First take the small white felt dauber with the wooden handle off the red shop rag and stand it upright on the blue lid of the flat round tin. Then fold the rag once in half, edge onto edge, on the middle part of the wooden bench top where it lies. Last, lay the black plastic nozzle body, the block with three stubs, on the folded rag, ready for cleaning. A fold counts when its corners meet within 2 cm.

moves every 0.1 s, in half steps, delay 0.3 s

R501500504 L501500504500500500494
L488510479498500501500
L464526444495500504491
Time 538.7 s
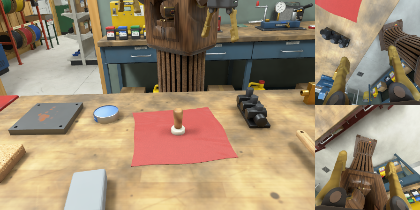C528 R470526504500600500432500573100e439460573 L551544443499600500432499573100e538440501

L443542412492498506500
L435552396492498509495e463568398
L431554391490498510500
L430554392490498510494
L430552392489498509500
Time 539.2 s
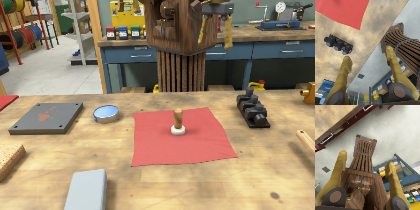C528 R470526505500600500432500573100e438460573 L545548435498600499432499573088e536443495

L428552391489498509494
L428552391489498509500e464606416
L430554392488498510494e465614417
L430554392488498510500e469622422
L431552394488498510500e473632424
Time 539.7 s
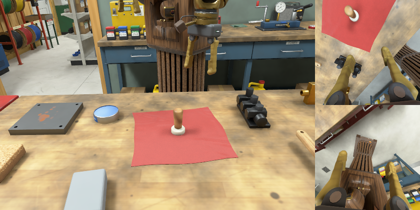C528 R470526504500600500432500573100e438460573 L528561410492599493431499572071e532456478

L444540416e482618437
L468524451494500505500e488586458
Le492554475
hold
hold
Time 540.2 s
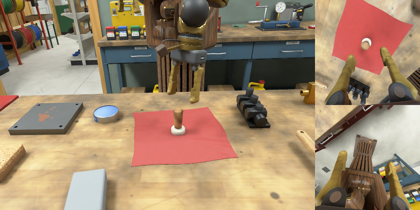C528 R470526504500600500432500573100e438460573 L515571390487598487430500572065e528475464

hold
hold
hold
L507496505
L507494505
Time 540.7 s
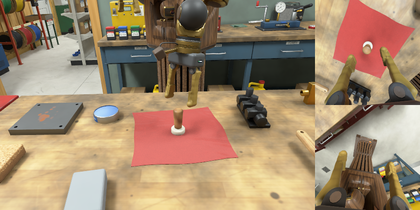C528 R470526504500600500432500573100e438460573 L513572387485598486430500572065e529477462

hold
hold
hold
L503502503
L499526498
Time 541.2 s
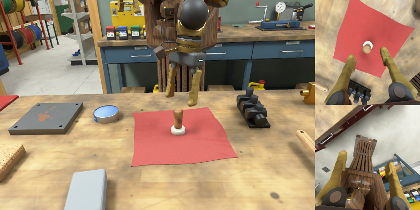C528 R470526504500600500432500573100e438460573 L513572387485598486430500572065e529476462

L495554494
L494568492
L495566494
L497552497
L499540498
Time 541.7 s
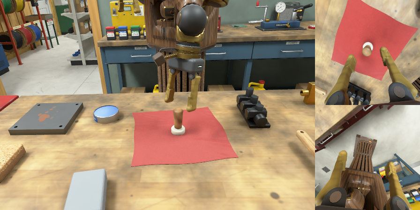C528 R470526505500600500432500573100e438460573 L513575387486598486430500572065e529479461

L500524500
L501512502
hold
L504498505498500501460
L504496505498500501460
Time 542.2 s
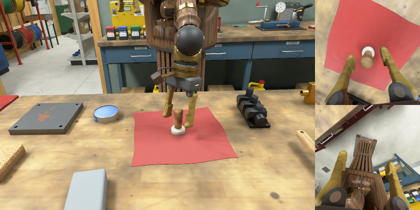C528 R470526504500600500432500573100e438460573 L511587385486598486430500572065e528488457

L504496502498500501460
L504496502500500500460
L505496503500500500475
hold
hold
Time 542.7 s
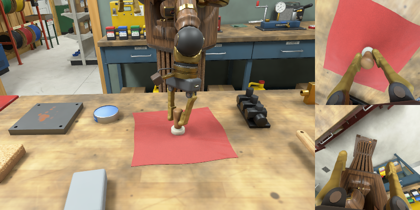C528 R470526504500600500432500573100e438460573 L511588385485598486430500572025e528488457

hold
L495464507
L483430511e479500515
L458410524e464488529
L432414537e450498536
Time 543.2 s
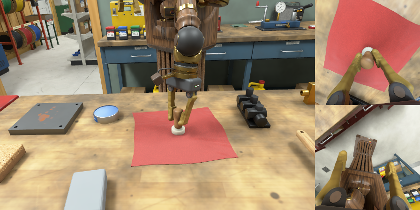C528 R470526504500600500432500573100e438460573 L511587385485598486431500572023e528488457

L407436548e442512540
L394458551e438530538
L388480556e439546532
L385492558e440558528
L383500560e447566523
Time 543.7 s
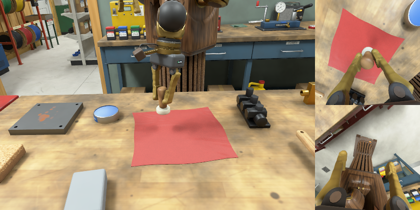C528 R470526505500600500432500573100e439460573 L501573390485598485430500572022e522480466

L384500557500500503500e450572521
L385502558
L388504559
L402518554501500502500
L424534547
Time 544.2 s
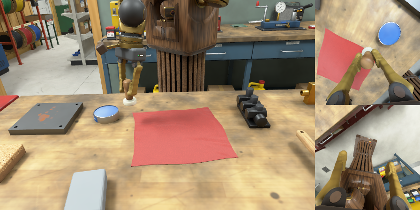C528 R470526504500600500432500573100e439460573 L473571402486598486430500572022e510483476

L459532531
L484518518
hold
hold
hold
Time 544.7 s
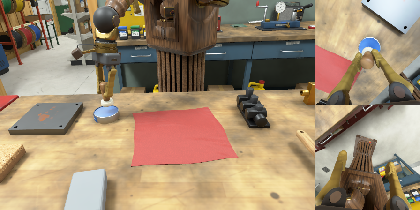C528 R470526504500600500432500573100e438460573 L456576410486598486430500572022e503492481

hold
hold
L512514505
L512528505
L514534507
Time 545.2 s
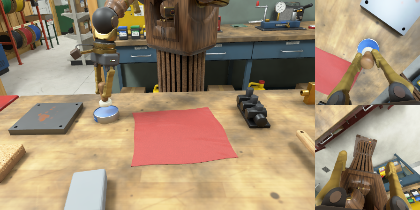C528 R470526504500600500432500573100e438460573 L455576410485598486431500572022e503493482

L511526507500498500540
L511516507
hold
hold
L512500508
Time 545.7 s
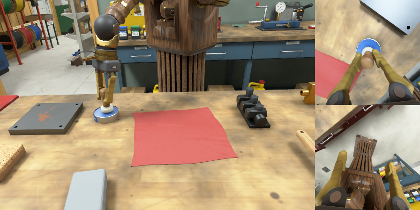C528 R470526504500600500432500573100e438460573 L455581410485598486430500572030e503495481

hold
hold
hold
hold
L515458511
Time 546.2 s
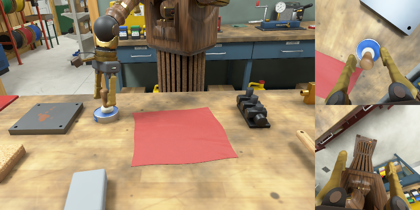C528 R470526504500600500432500573100e438460573 L455582410485598485430500572063e503496480

L518416516501500502500
L528388521501496502500
L543398524504488499500e506466508
L569442521509470498500
L591486516513450494500
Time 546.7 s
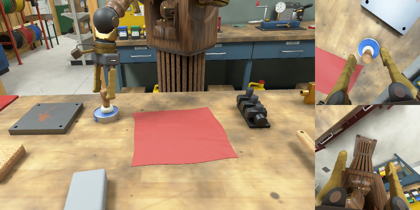C528 R470526504500600500432500573100e438460573 L455573411485598485430500572063e503492482

L604520513516436494500
L606536509518430493487
L591552503518430493500
L571568498518430493472
L545586492518430493500
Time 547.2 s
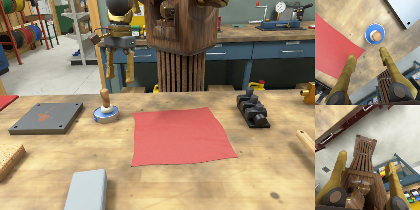C528 R470526504500600500432500573100e438460573 L471566414491599489412498548062e504480488

L525594487516432494500
L514572491510452497500
hold
L505508503500492500500
hold
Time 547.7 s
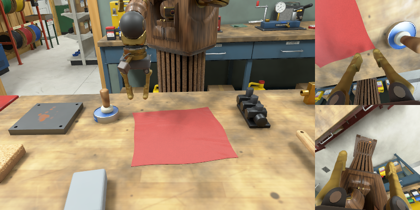C528 R470526504500600500432500573100e438460573 L482582412499600499400499499030e505489481

hold
hold
hold
hold
L501498504
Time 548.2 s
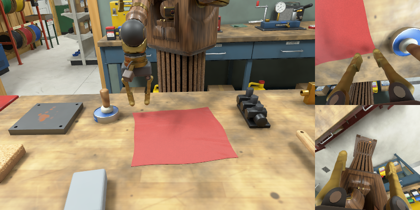C528 R470526504500600500432500573100e438460573 L483585411500600500400500492030e505493478

L501498504
hold
hold
L502518506
L502536506e503572472
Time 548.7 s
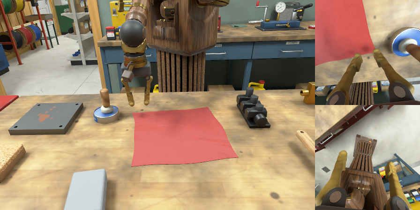C528 R470526504500600500432500573100e438460573 L482585411500600500400500493030e505494478

L502546506
L501540504
L503532503
L504526505
L509518505
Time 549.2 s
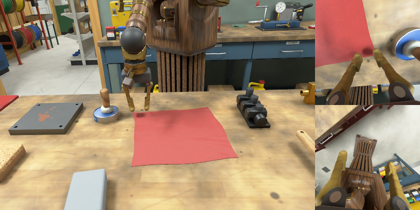C528 R470526504500600500432500573100e438460573 L482591411500600501400500493030e504497478

L512510505501500502490
L518504506
L521504506500500500490
L519504505500500500490
L518504506500500500490
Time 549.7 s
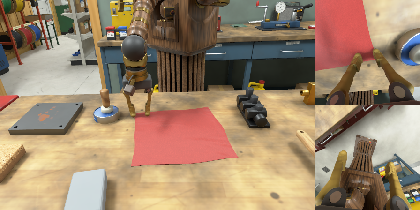C528 R470526505500600500432500573100e438460573 L483596411500600500400500493025e505501477

L514504507500500500495
L514502507500500500495
L526484507
L550462508
R504498502 L609434509
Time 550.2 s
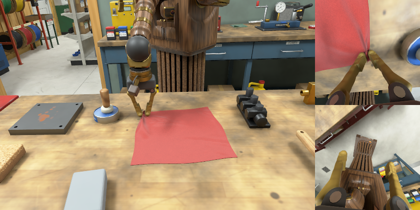C528 R470526505500600500432500573100e438460573 L485596411500600500400500493007e505500476

L668424515e537422482
L713460519e557434459
L720506521e569468438
L660528516e553502441
L589520510e525522464
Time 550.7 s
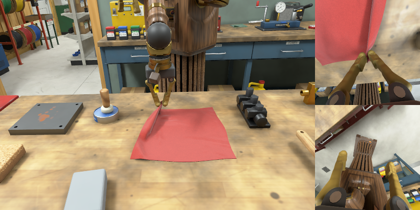C528 R470526505500600500432500573100e439460573 L505587413500600500400500493005e508488477

hold
hold
hold
L504500502
hold
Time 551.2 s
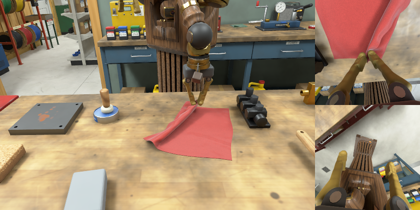C528 R470526504500600500432500573100e439460573 L529590414500600501400500493005e519480469

hold
L504500502
hold
hold
hold
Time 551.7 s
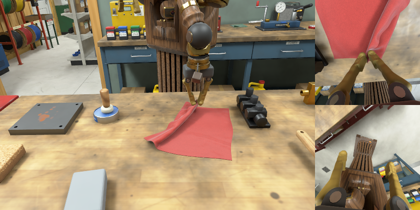C528 R470526504500600500432500573100e439460573 L529590415500600500400500493005e519480469

hold
hold
hold
hold
hold
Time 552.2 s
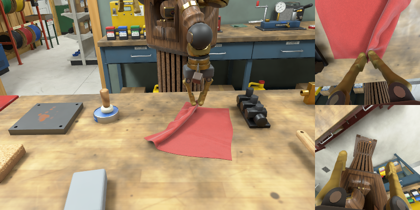C528 R470526504500600500432500573100e439460573 L530590414500600500400500493005e519480469

hold
hold
hold
hold
hold
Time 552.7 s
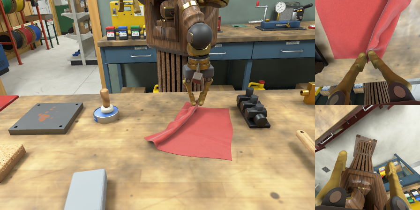C528 R470526504500600500432500573100e439460573 L530590414500600500400500493005e519480469

hold
hold
hold
L503498503498500501500
hold
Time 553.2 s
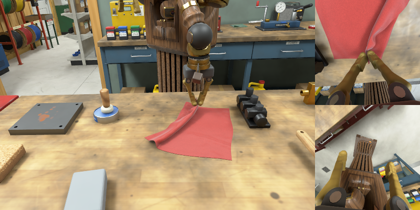C528 R470526504500600500432500573100e439460573 L530590414500600500400500493002e519480469

hold
hold
hold
hold
hold
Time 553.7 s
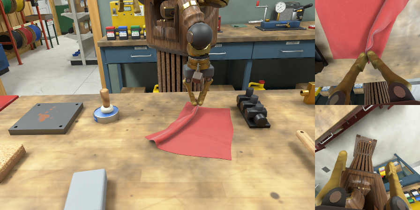C528 R470526504500600500432500573100e439460573 L529590415500600500400500493002e519480469

hold
hold
hold
hold
hold
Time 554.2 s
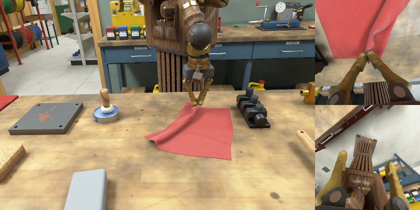C528 R470526504500600500432500573100e439460573 L529590415500600500400500493002e519480469

hold
hold
hold
hold
hold
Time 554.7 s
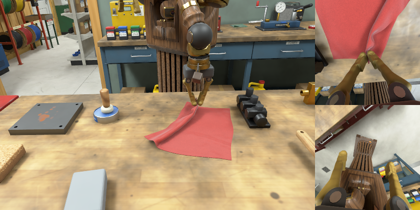C528 R470526504500600500432500573100e439460573 L529590415500600500400500493002e519480469

hold
hold
hold
hold
hold
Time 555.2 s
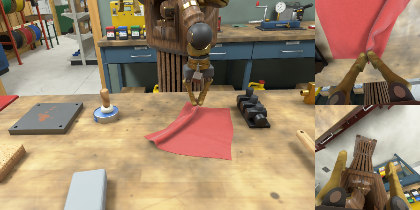C528 R470526504500600500432500573100e439460573 L529590415500600500400500493002e519480469

hold
hold
hold
hold
hold
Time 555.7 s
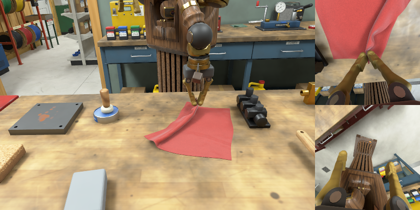C528 R470526504500600500432500573100e439460573 L529590415500600500400500493002e519480469

hold
hold
hold
hold
hold
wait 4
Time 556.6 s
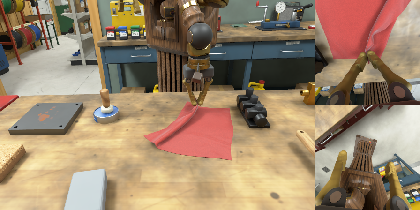C528 R470526504500600500432500573100e439460573 L530590415500600500400500493002e519480469

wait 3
L505476506500516500500
L503452510500532500500
L503434513500542500500
L512440511498544501500
L552504501500532500500e521516469
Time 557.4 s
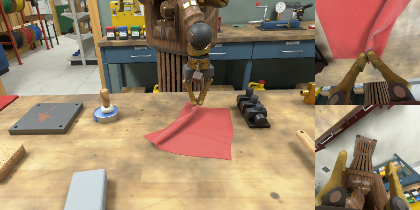C528 R470526504500600500432500573100e439460573 L530590415500600500400500495002e519479469

L591568488e540558429
L588582487e534572428
L555552491e516556456
Le494536484
hold
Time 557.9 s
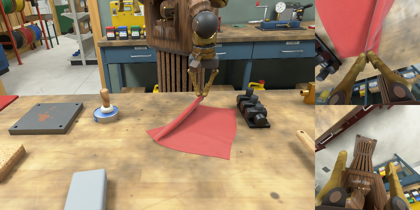C528 R470526505500600500432500573100e438460573 L536585415500600500402500520002e525474467

hold
hold
hold
hold
hold
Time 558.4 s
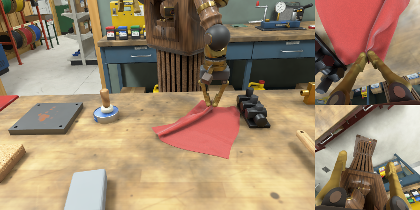C528 R470526505500600500432500573100e438460573 L542592414500600500402500521002e529477462

hold
L504514502
L501526504498498501500
L485526510498486501500
L467514514498474501500
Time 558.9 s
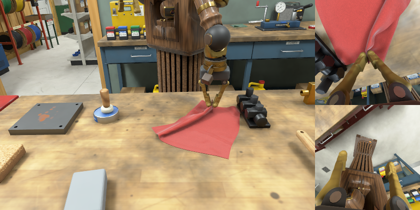C528 R470526504500600500432500573100e438460573 L542592414500600500402500521002e529477462

L454504517500464500500
L448500519500460500500
L449500516500458500500e436544532
L450498512500460503500e440544531
L465484508500472503500e456530526
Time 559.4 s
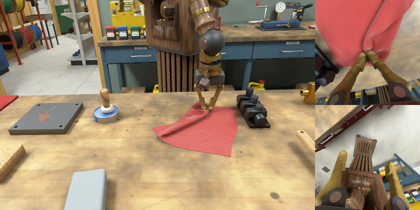C528 R470526504500600500432500573100e438460573 L539595415500600500401500512002e526480463

L484470506
L497470503500494500500
hold
hold
hold
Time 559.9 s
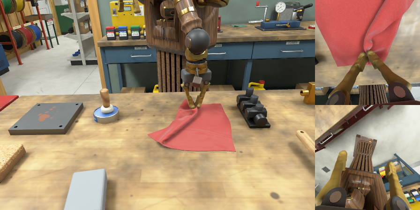C528 R470526504500600500432500573100e439460573 L528594418500600500401500485002e517481469

hold
hold
hold
L504498502498500501534
hold
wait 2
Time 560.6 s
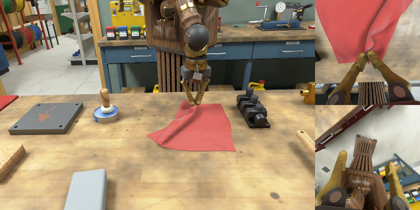C528 R470526504500600500432500573100e439460573 L528592418500600500401500484002e517480470

hold
hold
L501494502
L497464497497502500500
L487436485494504499500
L466438458489504499497
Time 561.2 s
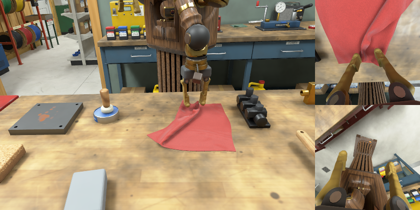C528 R470526504500600500432500573100e439460573 L528592418500600500401500484037e517480470

L441462432489504499500
L425490412487506497500e470586483
L416502404489506499500e476606471
L414506402487506500500
L414506405487504500497
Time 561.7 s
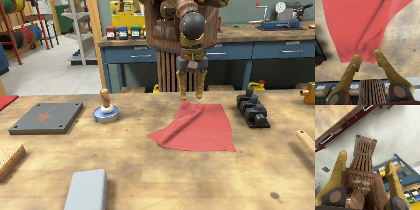C528 R470526505500600500432500573100e439460573 L524583413500600496401500486034e516477474

L422506411487504500500
L428506419487504500500
L452508441492502499500
L476506471
hold
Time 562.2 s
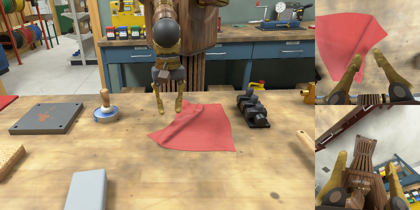C528 R470526505500600500432500573100e439460573 L504584390502599488401500490031e513494468

hold
L506496508
hold
hold
hold
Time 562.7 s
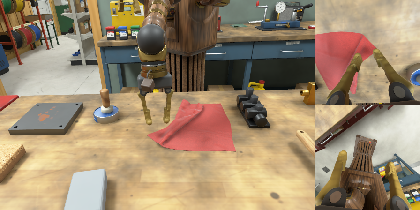C528 R470526504500600500432500573100e439460573 L497585382503599484400501491031e516504463

L513520510
L515540511
L516552513
L513546513
L513536513
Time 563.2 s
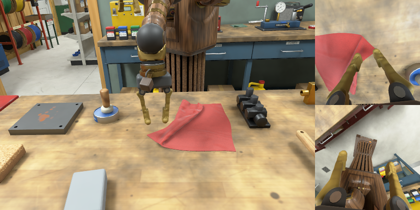C528 R470526504500600500432500573100e439460573 L496585382502599483400500491031e517504463

L516530513
L519520513
L524512514500498500490
L526504515
L528506516502498499490
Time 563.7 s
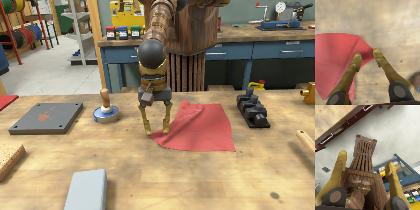C528 R470526504500600500432500573100e439460573 L496595381502599484400501491031e518511461

L529504513500498500490
L529506513500498500490
L524504514501498502495
L521502513503500500495
L524478507501510502500
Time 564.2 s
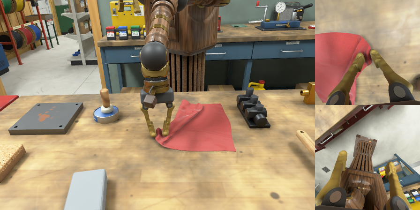C528 R470526504500600500432500573100e439460573 L498596381502599483400500492011e518510461

L534450500500520500500
L546428499496532501500e514470489
L560420500491540502500e515450493
L582420502484552506500e525426492
L601422494478566508500
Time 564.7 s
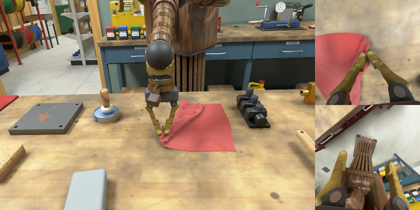C528 R470526504500600500432500573100e439460573 L501594381500599483400500497002e518506461

L624454478475576508500
L638494459475582508500
L636548448484578506500
L624576450491570505500
L589566466496548501500
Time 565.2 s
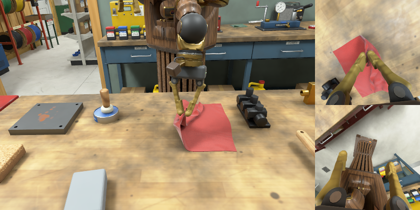C528 R470526505500600500432500573100e438460573 L518578379488596474407498536002e528483460

L551534487
hold
hold
hold
hold
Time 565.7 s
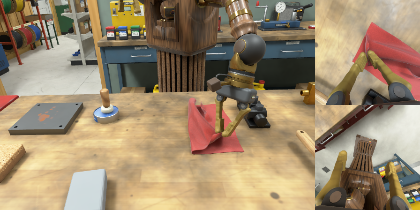C528 R470526504500600500432500573100e438460573 L540590369474593476431499573002e554491446

hold
hold
hold
hold
hold
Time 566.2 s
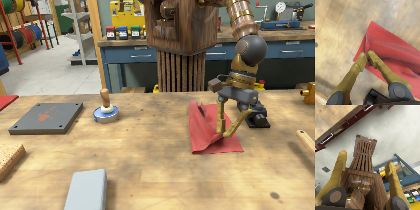C528 R470526504500600500432500573100e439460573 L540590369474593476432500573002e555491446

hold
hold
hold
hold
hold
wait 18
